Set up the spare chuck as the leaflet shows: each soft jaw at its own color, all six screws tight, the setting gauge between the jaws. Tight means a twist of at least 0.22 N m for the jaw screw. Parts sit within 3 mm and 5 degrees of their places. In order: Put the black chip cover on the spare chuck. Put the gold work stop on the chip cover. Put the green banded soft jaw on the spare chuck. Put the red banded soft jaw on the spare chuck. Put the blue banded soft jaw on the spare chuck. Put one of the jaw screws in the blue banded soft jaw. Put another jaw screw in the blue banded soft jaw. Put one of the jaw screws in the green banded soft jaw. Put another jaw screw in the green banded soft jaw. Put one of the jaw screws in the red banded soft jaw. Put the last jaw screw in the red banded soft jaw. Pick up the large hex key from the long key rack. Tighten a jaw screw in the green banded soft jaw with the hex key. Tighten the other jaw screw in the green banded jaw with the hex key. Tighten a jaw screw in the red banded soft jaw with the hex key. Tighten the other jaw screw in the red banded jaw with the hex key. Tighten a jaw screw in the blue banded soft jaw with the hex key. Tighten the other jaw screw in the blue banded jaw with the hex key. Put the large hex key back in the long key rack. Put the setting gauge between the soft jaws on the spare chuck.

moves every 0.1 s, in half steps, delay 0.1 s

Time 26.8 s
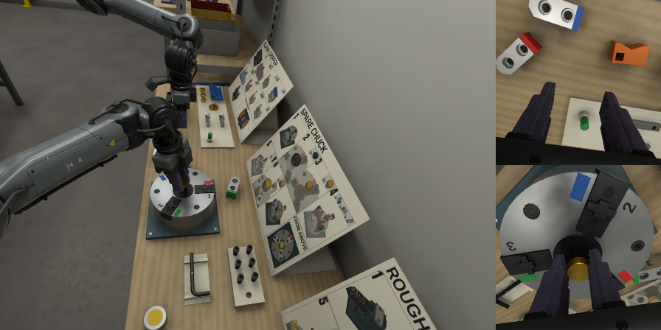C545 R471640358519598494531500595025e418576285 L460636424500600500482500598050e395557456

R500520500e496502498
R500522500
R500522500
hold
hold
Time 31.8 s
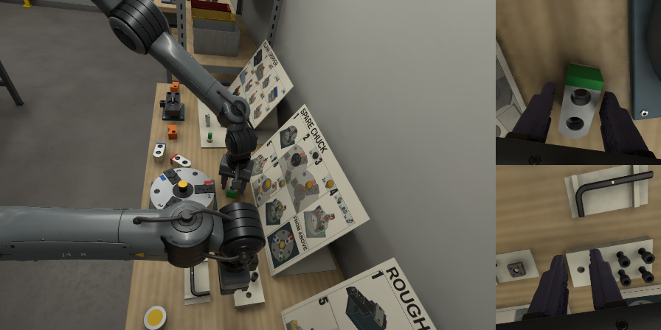C545 R506641295500600500481500598027e418577281 L509663378501600508402500518049e443554398

L499500499500500500460
L500500500500502500469
L500500500
L500500500500500500500
hold
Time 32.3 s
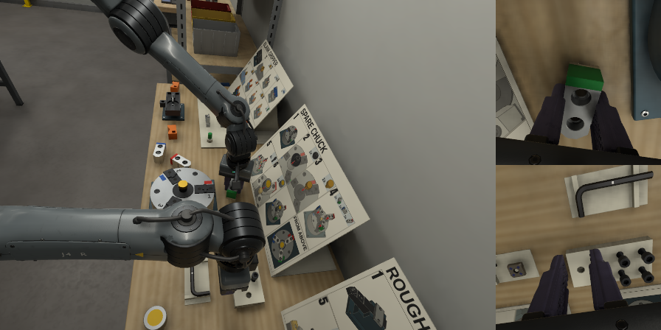C545 R507641295500600500481500598027e418577281 L509663378502600508402500518031e443554398

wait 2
L500480500
L500456500
R501500501 L499430501499502501500
L499412499499504501500e467526532
L497412497500504500500e460532509
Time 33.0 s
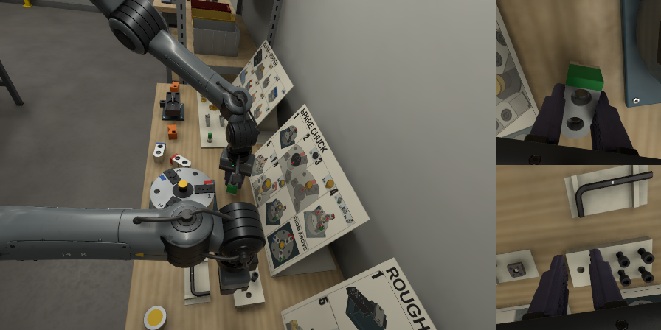C545 R507641296500600500481500598027e418577281 L508648378502600507402500520031e437559407

L489426491501504501500e457534485
L467438473501504501500e445540463
L446446455501506501500e435542449
L433456444501506501500
L429464440500506500500
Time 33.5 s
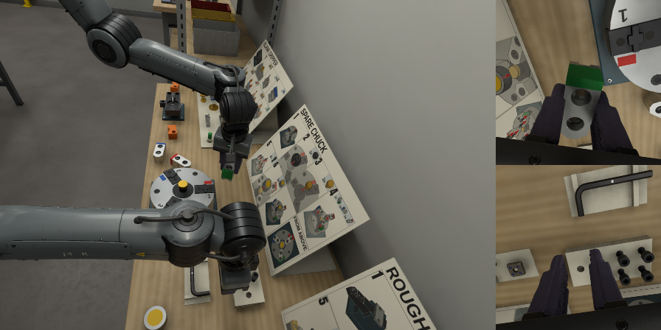C545 R507641295500600500481500598027e418577281 L500632371502600507403500524031e421569397

L425472435500506500500e421530445
L421482434501506501500e421524458
L420490432501506501500e429518475
L425500435500506500500
L432520440499506501500
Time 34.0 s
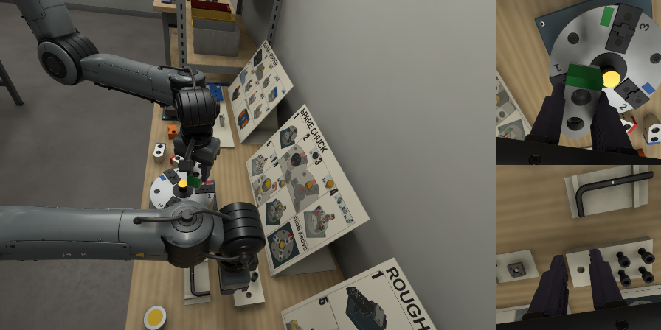C545 R507641295500600500481500598027e418577281 L478626353503600508405500530031e401575388

L440536449499504501500
L462540467500504500500
L484538485
L496524496
hold
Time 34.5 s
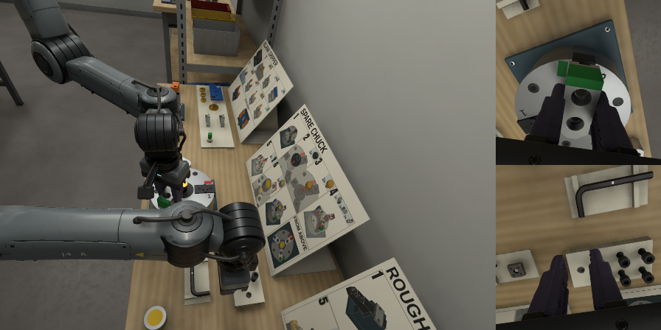C545 R507641295500600500481500598027e418577281 L467636343503600508406500533031e400576393

hold
hold
hold
hold
L500508500
L501514501
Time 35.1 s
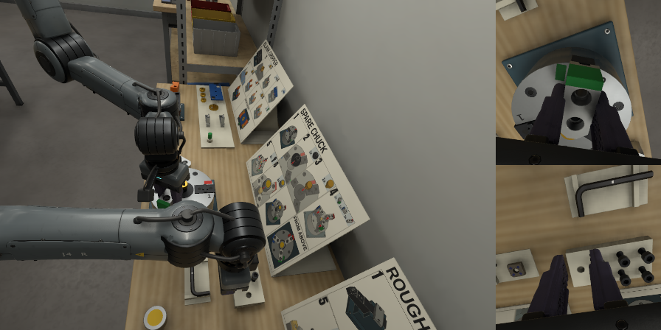C545 R507641295500600500481500598027e418577281 L467637343503600507406500533031e401576393

L501514501
L500512500
L500508500
L500504500499500501513
L500504500
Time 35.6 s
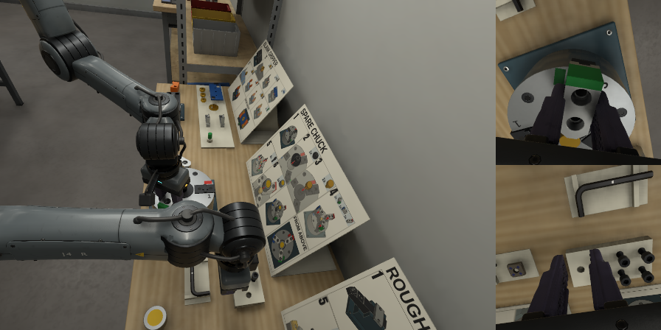C545 R507641295500600500481500598027e418577281 L467640343502600507406500533031e402576395

hold
hold
L500504500
hold
hold
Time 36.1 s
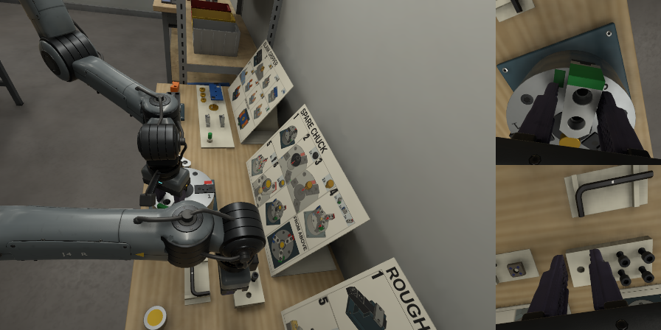C545 R507641295500600500481500598027e418577281 L467640343502600507406500533044e402576395

L500500500
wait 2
L500478500
L500456500500498500506
L500450506500490500500
L499456520499480499500
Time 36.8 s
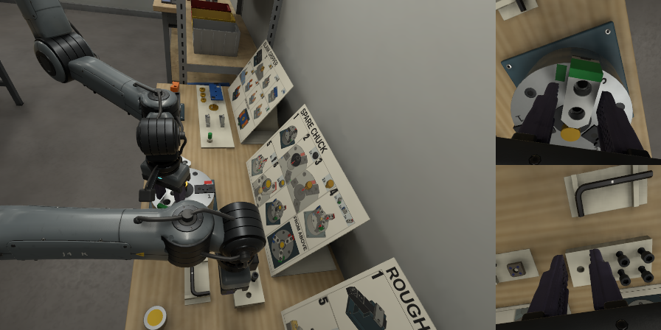C545 R507641295500600500481500598027e418577281 L467633344502600507405500530044e398577391

L496474549499468499500
L493494579499456499500
L492508596497444497500e447508543
L492516602496434498500e444506548
L491522603496430498500
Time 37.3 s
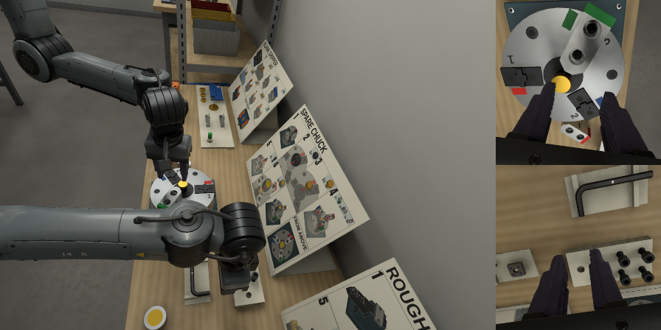C545 R507641295500600500481500598027e418577281 L466631362501600505400502490050e384578397

L492526602496428498500
L492534599496428498500
L494542595496430498500
L494554586499438499500
L495564572500448500500
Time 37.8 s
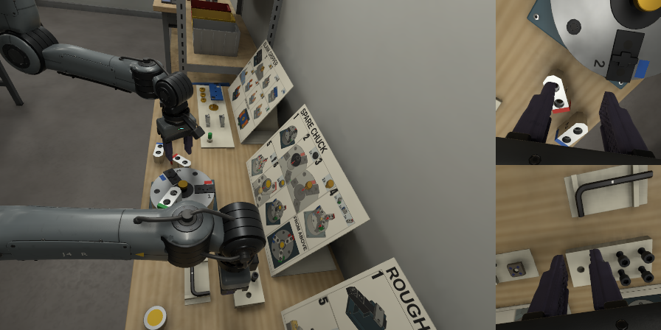C545 R507641295500600500481500598027e418577281 L464640390500600500429500429050e375578401

L496560547500464500500e495500494
L498548521499478499500e499500487
L497530506500488500500e500500494
hold
hold
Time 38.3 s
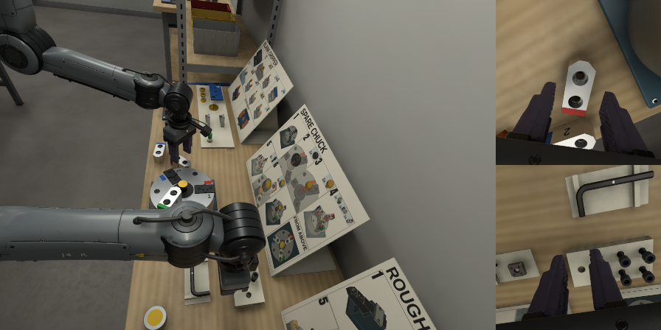C545 R507641295500600500481500598027e418577281 L463653399500600500450500414050e375578400

hold
L499514499
L500530500
L500538497
L500536497
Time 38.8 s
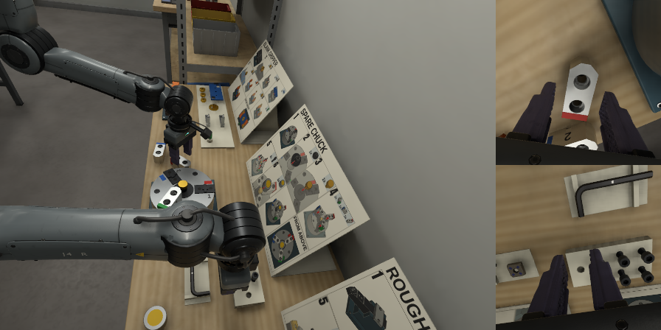C545 R507641295500600500481500598027e418577281 L463657399500600500449500414050e376578400

L499526499
L499516501500500500460
L501508501500500500460
L500504500500500500460
L500502500
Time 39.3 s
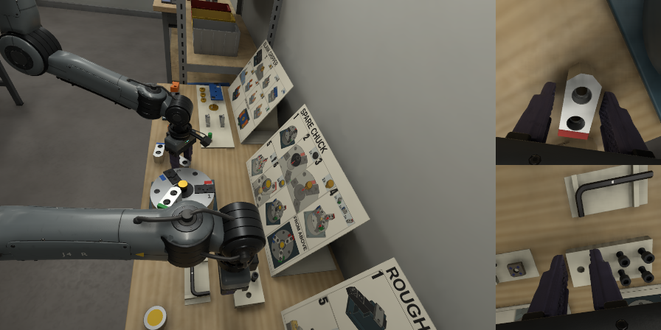C545 R507641295500600500481500598027e418577281 L463662399499600500449500414045e377578400

L500502500500500500463
L500500500
hold
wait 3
L500480500500506500500
L501456499500514500500
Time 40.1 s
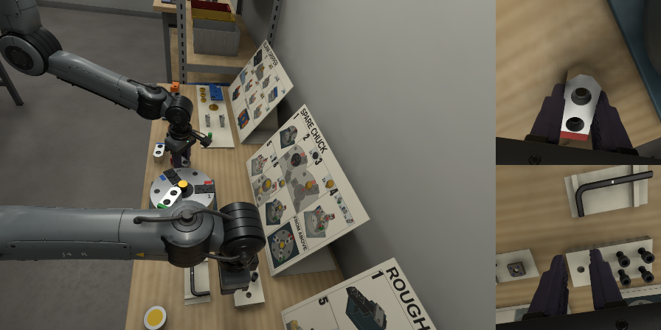C545 R507641295500600500481500598027e418577281 L463661399500600500448500415031e377578400

L505436493500536500500
L509426486500558500500
L514432479500568500500
L517442474500572500500
L521450470499572501500
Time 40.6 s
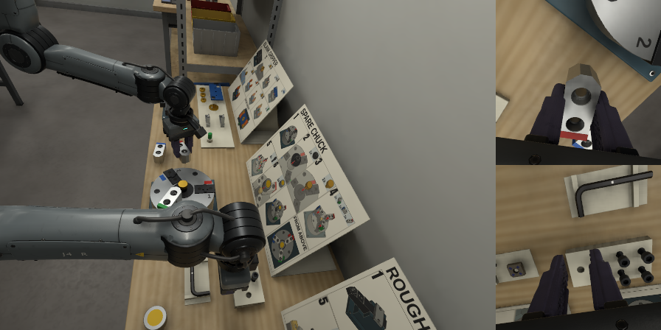C545 R507641295500600500481500598027e418577281 L466643394500600500412501453031e376578401

L521456467499572501500
L524462464500574500500
L525468462500574500500
L525474459500572500500e540498472
L526478457500572500500e541498471
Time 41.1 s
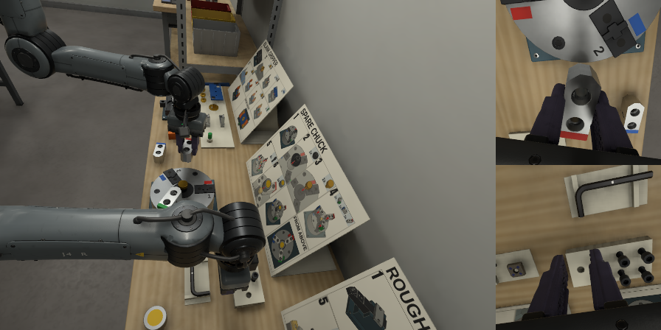C545 R507641295500600500481500598027e418577281 L473632383500600501405500530031e384578396

L530482456499572501500e541496477
L531486453499572501500e544494477
L532490449500572500500e548494481
L531496448500572500500e550492487
L535506444500572500500e557488491
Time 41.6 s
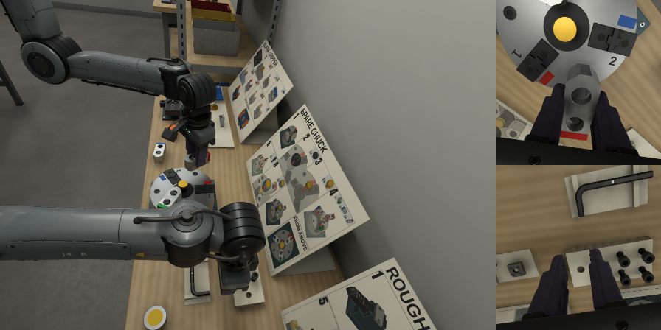C545 R507641295500600500481500598027e418577281 L480630370500600500441500581031e397577391

L537516442500568500500
L528524456499554499500
L517530474497536500500
L505520490499516501500
L503504497500504500500
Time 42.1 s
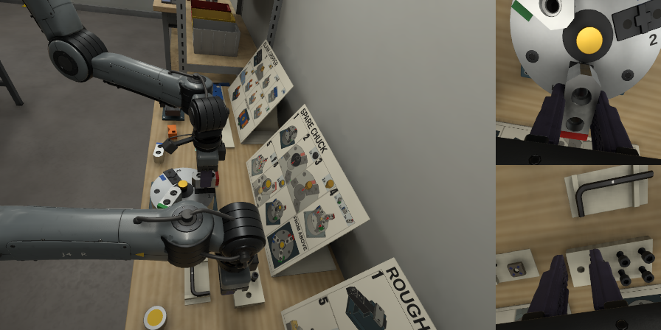C545 R507641296500600500481500598027e418577281 L487636361500600500481500598031e409574393

hold
L500500500
hold
L500508500
L500516500
L500516500
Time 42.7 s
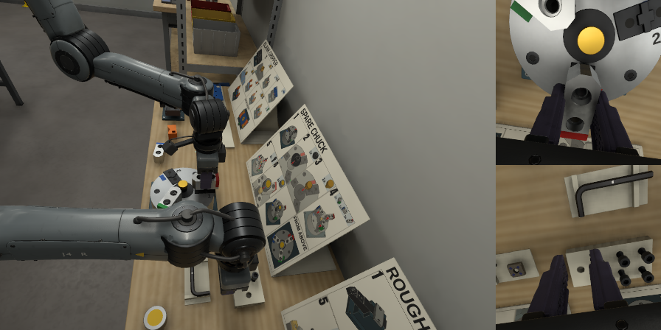C545 R507641295500600500481500598027e418577281 L487638360500600500482500598031e410574395

L500512500
L500508500
L500504500500500500513
L500506500
hold
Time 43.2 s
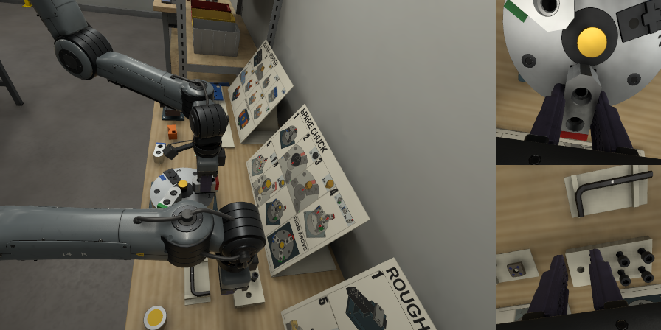C545 R507641296500600500481500598027e418577281 L487640360500600500482500598031e411574396

hold
hold
L500500500
hold
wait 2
L500478500
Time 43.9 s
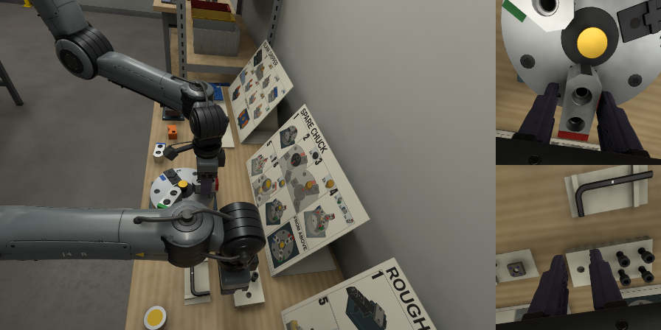C545 R507641295500600500481500598027e418577281 L487641360500600500482500598044e411574396

L500456500500502500506
L496452501500510500500
L488456511500520500500
L469474534500532500500
L452494554500544500500
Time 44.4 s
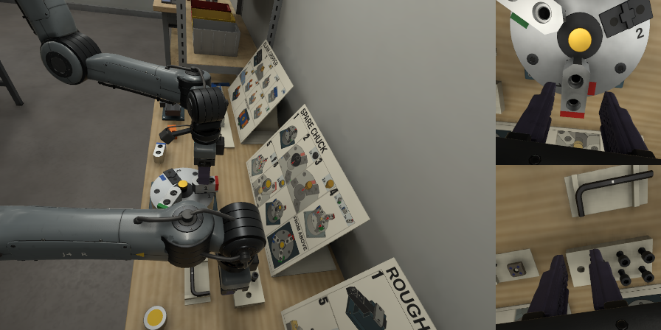C545 R507641295500600500481500598027e418577281 L484629364500600499497501600050e404575388

L437512568501558501500
L434520570501568501500e435512505
L437524571500572500500e430510518
L439526569500574500500e434508525
L440530565501574499500e440506532
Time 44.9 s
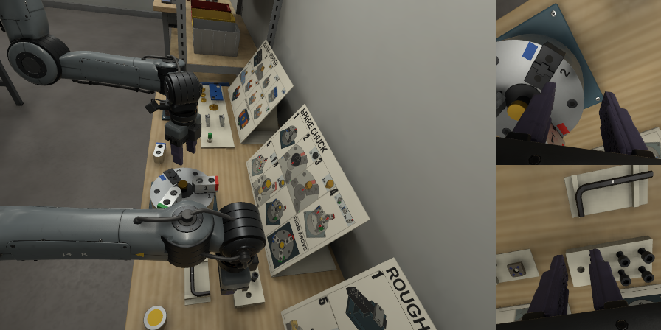C545 R507641295500600500481500598027e418577281 L466635383500600499557501582050e386578390

L442534564501572499500e446504541
L439538566501572501500e446500554
L439542566501572501500e447494572
L442546564500566500500e454488610
L445548561500556500500e462476631
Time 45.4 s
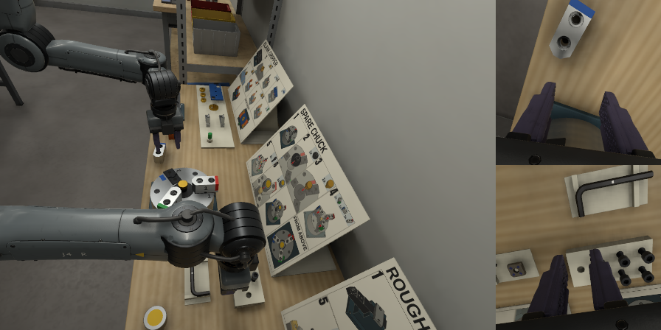C545 R507641295500600500481500598027e418577281 L450646401500600500596500527050e371577410

L454540550500540500500
L469530534499524499500
L484518515497512500500
hold
hold
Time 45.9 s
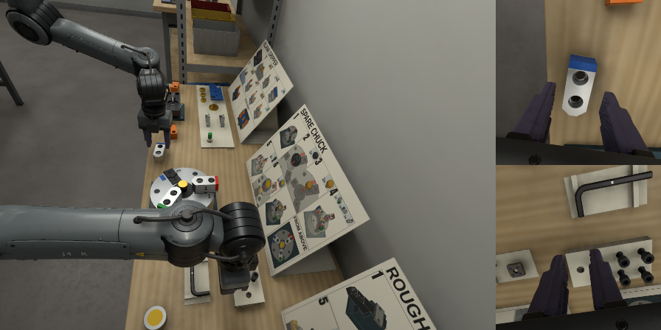C545 R507641295500600500481500598027e418577281 L442653409500600499600500505050e366572428

hold
L500514500
L500528500500498500500
L500536500
L499536499
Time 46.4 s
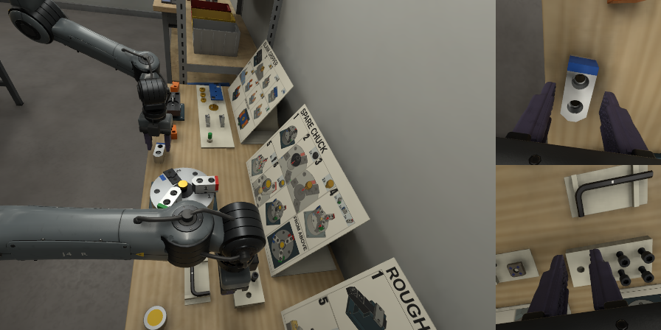C545 R507641295500600500481500598027e418577281 L442658409500600499600500506050e368571431

L499526499
L500516500501500499460
L500508500501500499460
L500504500500500500460
hold
